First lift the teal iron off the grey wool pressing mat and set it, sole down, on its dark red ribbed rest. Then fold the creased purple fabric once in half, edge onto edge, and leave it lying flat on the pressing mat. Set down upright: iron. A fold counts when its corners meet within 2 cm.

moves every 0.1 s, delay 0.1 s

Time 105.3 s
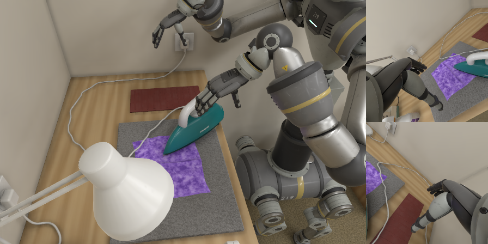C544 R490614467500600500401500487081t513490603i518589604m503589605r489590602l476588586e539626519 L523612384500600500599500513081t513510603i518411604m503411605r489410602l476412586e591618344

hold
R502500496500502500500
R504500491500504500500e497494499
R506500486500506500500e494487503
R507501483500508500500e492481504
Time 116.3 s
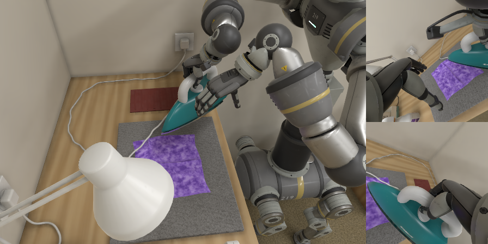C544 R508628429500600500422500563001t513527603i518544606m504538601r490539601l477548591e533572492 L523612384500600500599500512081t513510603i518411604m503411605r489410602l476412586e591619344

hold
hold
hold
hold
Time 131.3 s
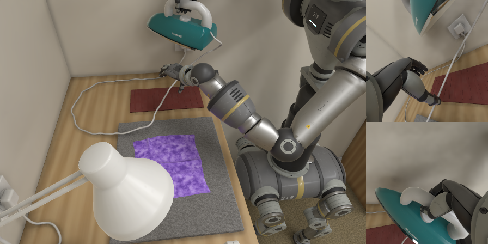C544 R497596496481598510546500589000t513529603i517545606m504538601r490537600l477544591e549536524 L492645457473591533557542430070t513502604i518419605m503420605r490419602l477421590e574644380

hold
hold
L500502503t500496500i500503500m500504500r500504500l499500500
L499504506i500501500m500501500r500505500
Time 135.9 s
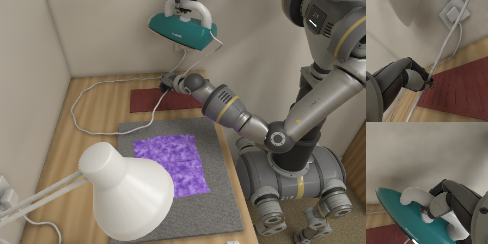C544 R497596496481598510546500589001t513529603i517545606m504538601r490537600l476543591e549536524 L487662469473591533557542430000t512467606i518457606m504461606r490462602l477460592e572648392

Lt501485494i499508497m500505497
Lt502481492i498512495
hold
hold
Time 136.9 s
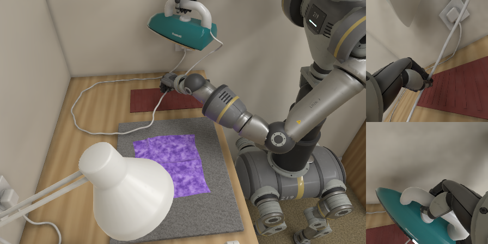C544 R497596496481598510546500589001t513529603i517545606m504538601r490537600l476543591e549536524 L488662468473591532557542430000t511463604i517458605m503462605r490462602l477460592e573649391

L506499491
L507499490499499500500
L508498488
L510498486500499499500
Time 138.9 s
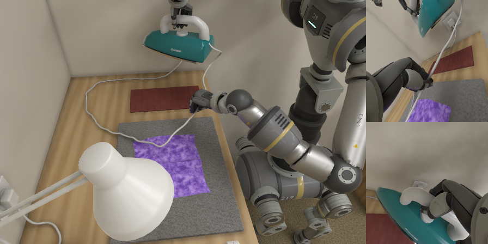C544 R494608489487599505533500594001t513528603i517545606m504538601r490537600l476543591e544542519 L515651427473592527565538435000t511463604i517458605m503462605r489461603l477460592e600643355

R499511498499497499500t501524491l501497499 L516490476499499500500
R499510499499497499500 L516491477499499500500
R500510499500497499500 L515492478
R500510499500497499500e497504497 L514492479500499500500
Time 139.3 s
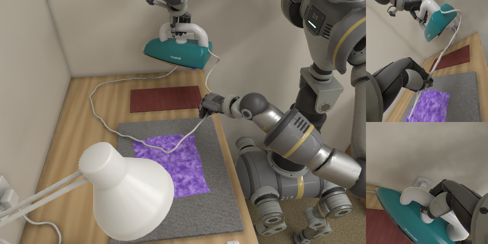C544 R493615488489599503529500596001t513528603i517545606m504538601r490537600l476542591e541547518 L522646415473593526567538436000t511463604i517458605m503462605r489461603l477461592e611633344

R499509499499497499500 L513492481e519483488
R499506500499498499500 L511493484500499499500
R500503501 L508494488
R500501501
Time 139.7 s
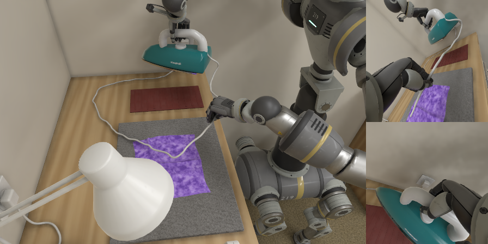C544 R492620488490599502526501597001t513528603i517545606m504538601r490537600l476542591e540548518 L527643408473593525568537437000t511463604i517458605m503462605r489461603l477461592e618626340

R500498500 L502499498
hold
hold
hold
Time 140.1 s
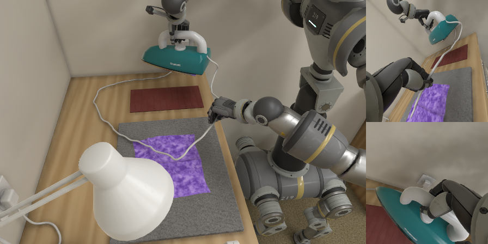C544 R492621488490599502526501597001t513528603i517545606m504538601r490537600l476542591e540549518 L527643408473593525568537437000t511463604i517458605m503462605r489461603l477460592e619626339

R501495500500499499500 L500500500
hold
hold
hold
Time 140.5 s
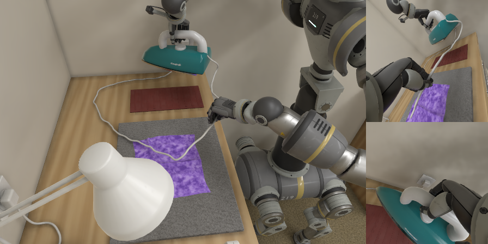C544 R492621488491600502525500597001t513528603i517545606m504538601r490537600l476542591e540549518 L527643408473593525568537437000t511463604i517458605m503462605r489461603l477461592e619626339

R500499498500498500500
R499503496501497501500
R498507495501495501500t500524490
R497508495501494501500
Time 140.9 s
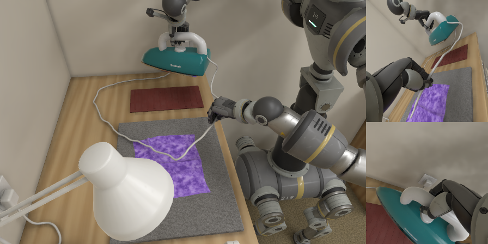C544 R491623487490599502522500597001t513528603i517545606m504538601r490537600l476542591e539550517 L527643408473593525568537437000t511463604i517458605m503462605r489461603l477461592e619626339

R497509495501494501500
R497511494501493501500
R497513494501492501500
R497514494501491501500e494515501
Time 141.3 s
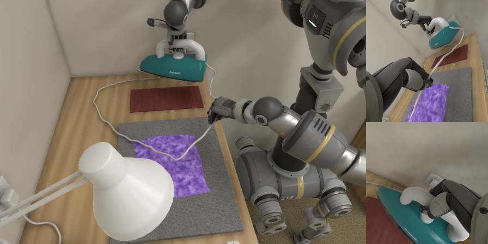C544 R489629485488599503512499599001t513528603i517545606m504538601r490537600l476542591e538552515 L527643408473593525568537437000t511463604i517458605m503462605r489461603l477461592e619626339

R497514494501491502500 Le501500500
R498514496501492502500
R498517495501491501500e494516501 L501501500500500500500
R495511494501491502500i499482492 Le500498499
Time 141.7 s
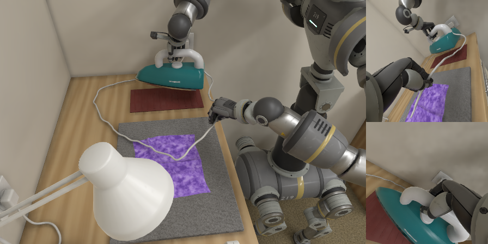C544 R488638482486599503500497600001t513529603i517545606m504538601r490537600l476542591e535560515 L527644408473593525568537437000t511463604i517458605m503462605r489461603l477461592e619626340

R500512497501491502500
R500514497501491502500t499523491i499481491e495516503
R497511497501492502500e496518507
R500512498501493501500
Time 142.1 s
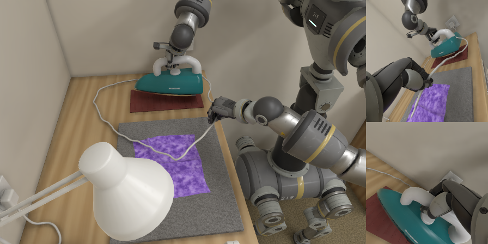C544 R486645480483598502487496599000t513529603i517545606m504538601r490537600l476541590e533566516 L527643408473593525568537437000t511463604i517458605m503462605r489461603l477461592e619626340

R500510499e497513501
R500508498
R500506499
R501503499
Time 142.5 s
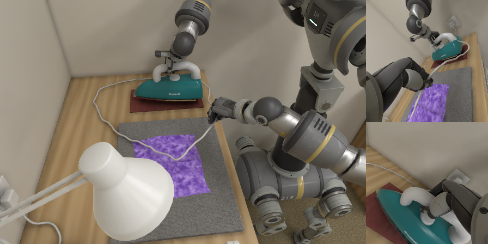C544 R486651480482598502483495598000t513529603i517545605m504538601r490537600l476541590e531573517 L527643408473593525568537437000t511463604i517458605m503462605r489461603l477461592e619626340

R501500500
hold
hold
hold
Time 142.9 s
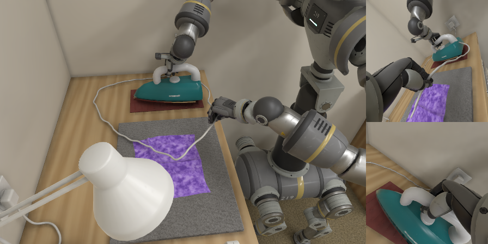C544 R486652480482598502483495598000t512529603i517545605m504538601r490537600l476541590e531574516 L527643408473593525568537437000t511463604i517458605m503462605r489461603l477461592e619626340

hold
R501496500
hold
hold
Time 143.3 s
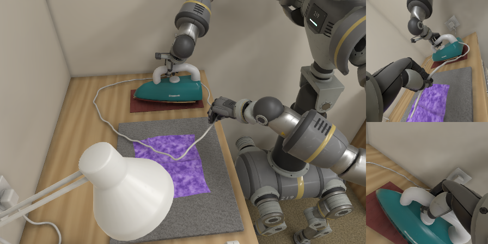C544 R486652480482598502483495598000t512529603i517545605m504538601r490537600l476541590e531574516 L527643408473593525568537437000t511463604i517458605m503462605r489461603l477461592e619626340

hold
hold
R500499500
R500501501
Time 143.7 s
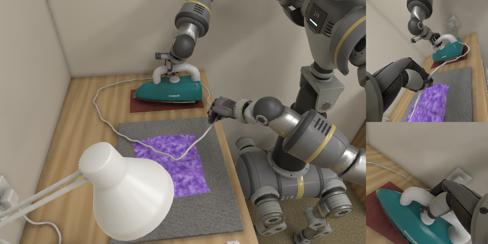C544 R486652480482598502483495598000t512529603i517545605m504538601r490537600l476541590e531574516 L527643408473593525568537437000t511463604i517458605m503462605r489461603l477461592e619626340

R500502501
R500501501
R500501501e498509504
R501501500l500499500
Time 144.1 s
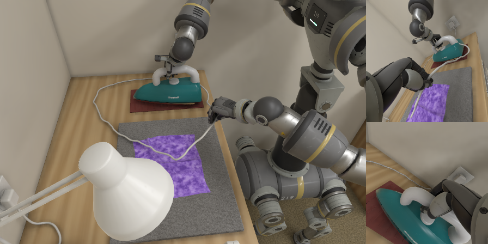C544 R485655480482598502483495598000t512529603i517545605m504538601r490537600l476541590e531576516 L527643408473593525568537437000t511463604i517458605m503462605r489461603l477461592e619626340

R501502500
R501501500
R502502500
R501503501
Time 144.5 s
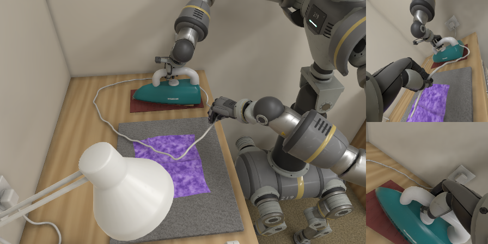C544 R485656480481598502483495598000t512529603i517544605m504538601r490537600l475541591e530579517 L528643408473593525568537437000t511463604i517458605m503462605r489461603l477461592e619626340

R501504501
R501496500
R501496501
R500497501
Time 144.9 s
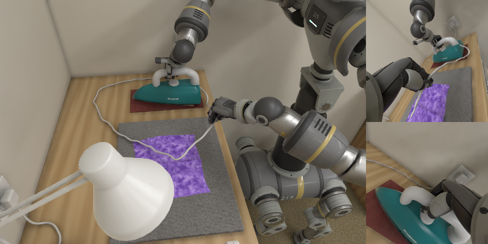C544 R485656480482598502483495598000t512529603i517544605m504538601r490537600l476541591e530579517 L527643408473593525568537437000t511463604i517458605m503462605r489461603l477461592e619626340

hold
hold
hold
R501498501500498500500
R501500502500497500500
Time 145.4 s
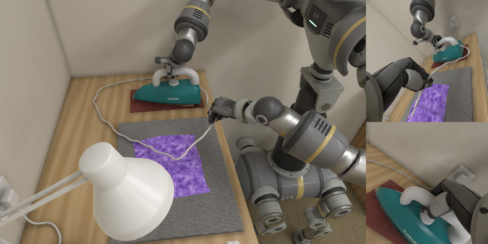C544 R485656480482598502483495598000t512529603i517544605m504538601r490537600l476541591e530579517 L527643408473593525568537437000t511463604i517458605m503462605r489461603l477461592e619626340

R501501502500497500500
R500502502
R500502503500498500500
hold
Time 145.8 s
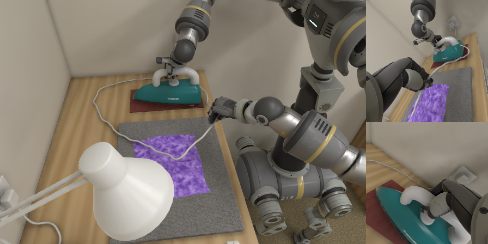C544 R485656480481598501480495598000t512529603i517543605m504538601r490537600l476541590e530579518 L528643408473593525568537437000t511463604i517458605m503462605r489461603l477461592e619626340

R501502502t500523490l500498500
hold
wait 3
R500496500t500521492
hold
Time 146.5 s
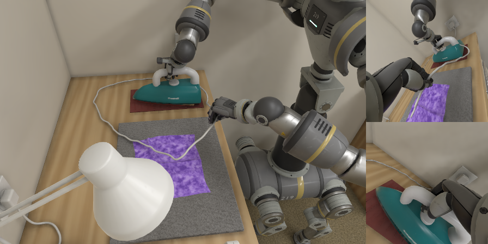C544 R485657480481598501479495598000t512530602i517543605m504539601r490537600l476540591e530579518 L528643408473593525568537437000t511463604i517458605m503462605r489461603l477461592e619626340

hold
R501497500
R501496500
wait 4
R501500500500500500500t500512496i500492497l500499500
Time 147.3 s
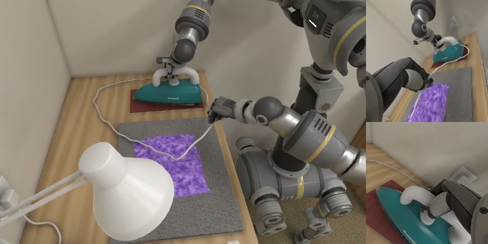C544 R485656480481598501479495598000t512530603i517543605m504538601r490537600l476540591e530578518 L527643408473593525568537437000t511463604i517458605m503462605r489461603l477461592e619626340

Rt500499500i500499500l500500501
Ri500501500m500501500r500501500l500501500
hold
Rt499502499i500501499m500502500r500502500l500502499
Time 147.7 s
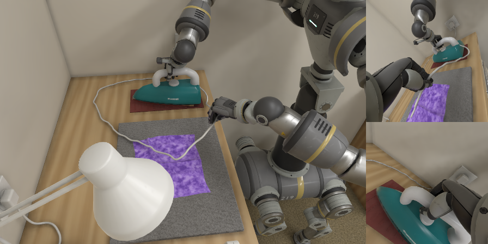C544 R485656480481598501479495598004t512525604i517545605m504539601r490538600l476541591e530579518 L527643408473593525568537437000t511463604i517458605m503462605r489461603l477461592e619626340

Ri500501500m500502500r500502500
Rt500498500i500505500m500506501r499506500l500505500
Rt500493500i500512500m500512502r500509501l500510501
Rt500488501i500515501m500515503r499518502l500516501
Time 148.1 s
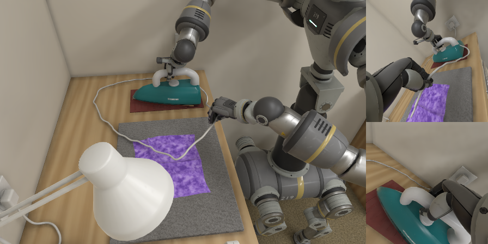C544 R485656480481598501479495598014t512521604i517550605m504546602r489544600l476547591e530579518 L527643408473593525568537437000t511463604i517458605m503462605r489461603l477461592e619626340

Rt500484500i500515500m500515502r500520502l500518501
Rt500487501i500513501m500514502r500520501l501515501
Rt500490500i500512500m500515501r501513501l499516500
Rt500491500i500511500m500515500r500513500l501514498
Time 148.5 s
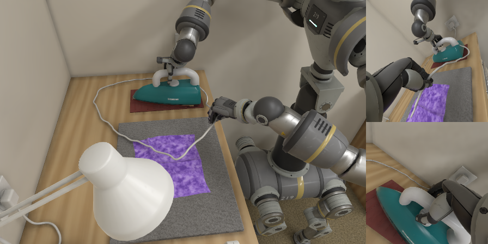C544 R485656480481598501479495598049t512505605i517569606m504565605r489568602l476569593e530579518 L527643408473593525568537437000t511463604i517458605m503462605r489461603l477461592e619626340

Ri500508500m500511500r500509500
Rt500497500
Rt500501500
Rt500503500
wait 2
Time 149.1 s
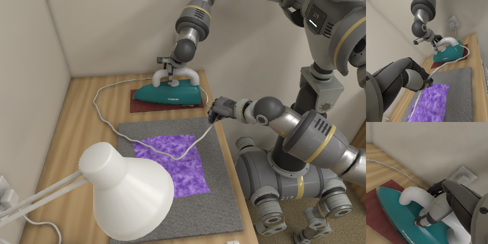C544 R485656480481598501479495598062t512502604i517576606m503576605r489576602l477578590e530579518 L528643408473593525568537437000t511463604i517458605m503462605r489461603l477461592e619626340

hold
hold
L500500500
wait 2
R500498500
R499496501
R499491501
R500485500
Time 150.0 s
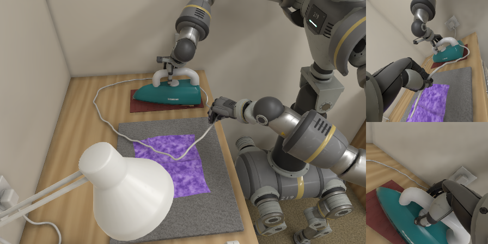C544 R485655481481598501479495598062t512502604i517577606m503576605r489576602l477578590e531578519 L527643408473593525568537437000t511463604i517458605m503462605r489461603l477461592e619626340

R500481500
R499479499
R498478498
R498477498
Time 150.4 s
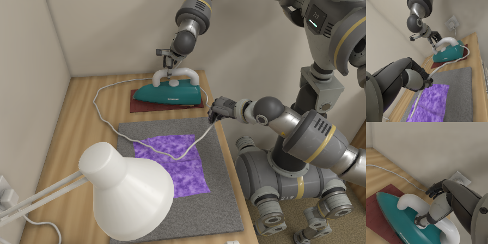C544 R485647480481598501479495598062t512502604i517577606m503576605r489576602l477578590e531573520 L527643408473593525568537437000t511463604i517458605m503462605r489461603l477461592e619626340

R498478498500498499500e503485501
R498478498500494497500
R497479497501490495500
R495481497501488495500
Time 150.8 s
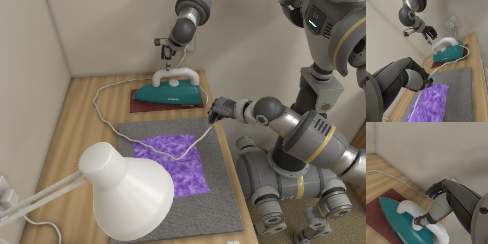C544 R484637479484599500473495596062t512502604i517577606m503576605r489576602l477578590e533567521 L527643408473593525568537437000t511463604i517458605m503462605r489461603l477461592e619626339

R493483495501488495500
R492485494501488495500
R491487494501489495500
R490490494500490495500
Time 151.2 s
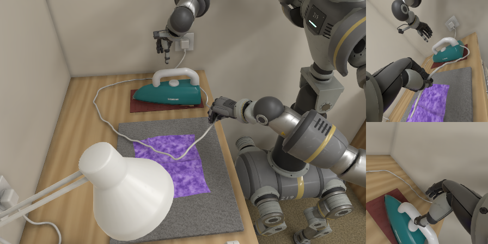C544 R481630477492600500456497590062t512502604i517577606m503576605r489576602l477578590e534564521 L527643408473593525568537437000t511463604i517458605m503462605r489461603l477461592e619626339

R490493493500490495500
R490494494501491496500
R491496494501492497500
R492497494500494498500
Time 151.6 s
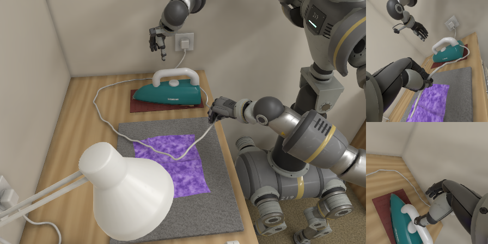C544 R477627475498600500445499583062t512502604i517577606m503576605r489576602l477578590e534564520 L527643408473593525568537437000t511463604i517458605m503462605r489461603l477461592e619626340

R494498496500496498500
R497499499500498499500
hold
R500500500
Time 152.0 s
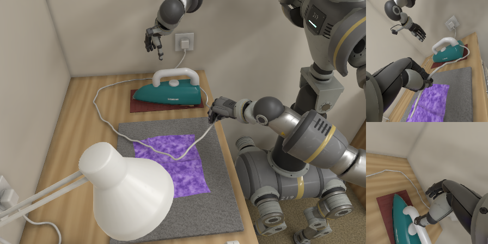C544 R475626473501600500439501579062t512502604i517577606m503576605r489576602l477578590e533564518 L527643408473593525568537437000t511463604i517458605m503462605r489461603l477461592e619626340

hold
L499500503
L496499510
L493499516
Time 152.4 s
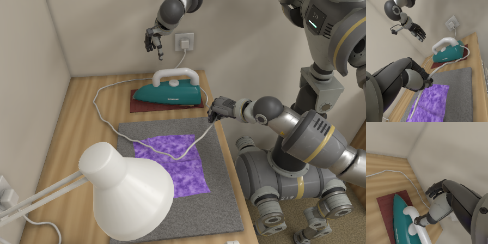C544 R475626473501600500439501579062t512502604i517577606m503576605r489576602l477578590e533564518 L527643409473593525568537437000t511463604i517458605m503462605r489461603l477461592e618627340

L491500520
L489501522500501500500
L488502524500504500500
L486504526500506500500
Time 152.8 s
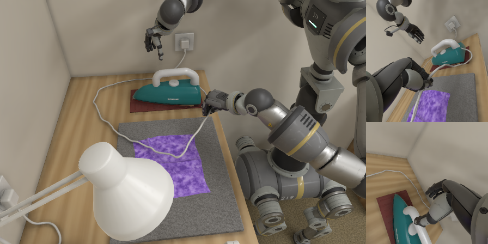C544 R475626473501600500439500579062t512502604i517577606m503576605r489576602l477578590e533565518 L523644418473593525567537436000t511463604i517458605m503462605r489461603l477461592e610634345

L484505527500507500500
L482506527500507500500
L481507526500507501500
L479508526500507501500
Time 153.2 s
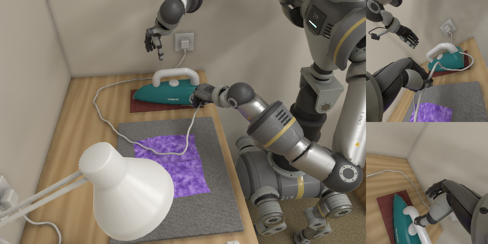C544 R475626473501600500439500579062t512502604i517577606m503576605r489576602l477578590e533564518 L515646430476593528560537429000t511463604i517458605m503462605r490462602l477461592e598639353

L478509527500508500500
L478511526500508500500
L477513523500508500500
L477514521500508500500
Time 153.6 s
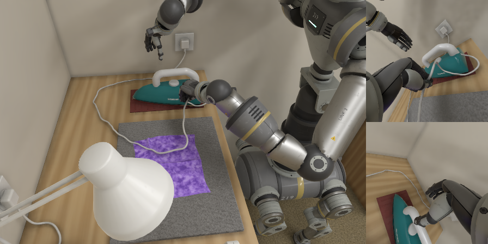C544 R475626473501600500439500579062t512502604i517577606m503576605r489576602l477578590e533565518 L504651442480593531550537422000t511463604i517458605m503462605r490462602l477461592e584643366

Re501496498 L478514519500508500500
L480515517500508501500
L482516514500507501500
L483517512500507500500
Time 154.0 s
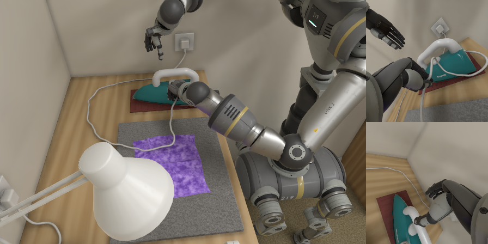C544 R475626473501600500439500579062t512502604i517577606m503576605r489576602l477578590e534563518 L495658450483593533540537416000t511462604i517458605m503462605r490462602l477461592e575643375

L484517510500507500500
L486517508500507500500
L489517505500506500500
L491516504500505501500
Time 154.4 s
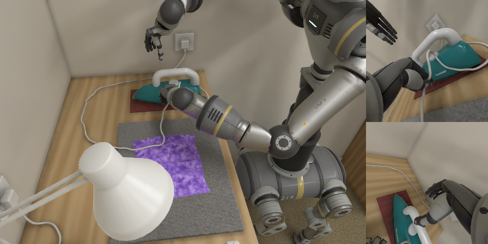C544 R475626473501600500439500579062t512502604i517577606m503576605r489576602l477578590e534563518 L489665453488593535532537413000t511462604i517458605m503462606r490462602l477461592e569642383

L493514503500505501500
L494511502
L496510502500501500500
L498508501
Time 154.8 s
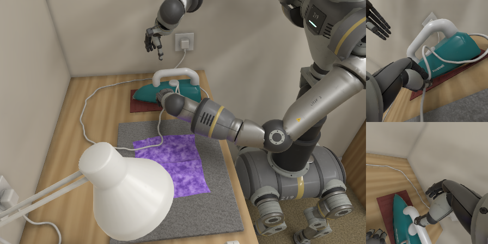C544 R475626473501600500439500579062t512502604i517577606m503576605r489576602l477578590e534563518 L487670454489593536527537411000t512462604i517458605m503462606r490462602l477461592e567642387

L499504500
hold
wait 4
L499500501
hold
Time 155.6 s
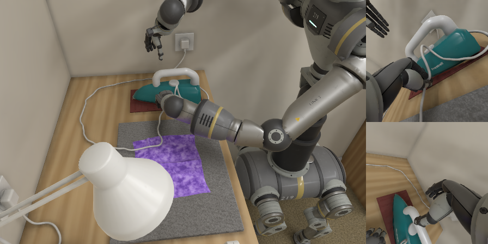C544 R475626473501600500439501579062t512502604i517577606m503576605r489576602l477578590e534564518 L487672454489593536527537411000t512462604i517458605m503462606r490462602l477461592e567643388

hold
hold
L496500499501498500500
L491499499501497501500
L488498499501495501500
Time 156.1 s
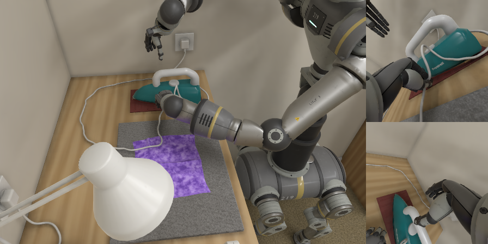C544 R475626473501600500439500579062t512502604i517577606m503576605r489576602l477578590e534563518 L486672454488593536528538412000t512462604i517458605m503462606r490462602l477461592e567642388

L486498499502494502500
L484497499503493502500
L482497499503492502500
L481497500503492502500
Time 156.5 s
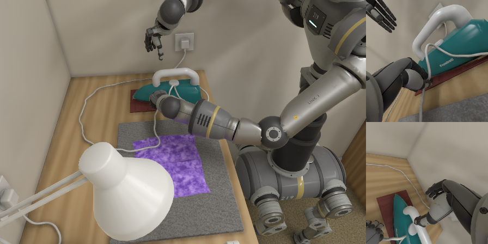C544 R475626473501600500439500579062t512502604i517577606m503576605r489576602l477578590e534564518 L480671453483591538535541416000t512462604i517458605m503462606r490462602l477461592e565642391

L480499501503492502500
L479499502503491502500
L480499502503490502500
L480499503503490502500
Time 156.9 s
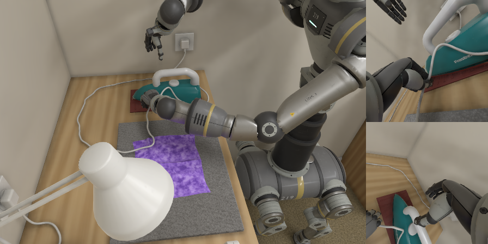C544 R475626473501600500439500579062t512502604i517577606m503576605r489576602l477578590e534564518 L471670454476589539544546423000t512462604i517458605m503462605r490462602l477461592e563641395

L480501503503491503500
L480502504503491503500
L481503504503491502500
L482502504502491502500
